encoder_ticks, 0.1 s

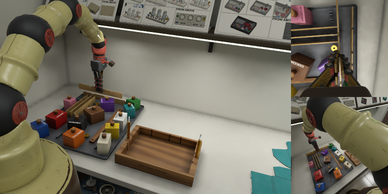R joints -38 54 14 55 0 57 -77, 648 484 971, 0 1 -100, 91 42 1, 3. Torso joints 330. Base. Camera -55 -549 1545, 65 61 -45, 71 -70 6
1616,2658,2202,2679,2051,2692,1169,3,330,0,0,2048

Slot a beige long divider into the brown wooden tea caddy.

1619,2584,2230,2754,2048,2671,1215,0,330,0,0,2048
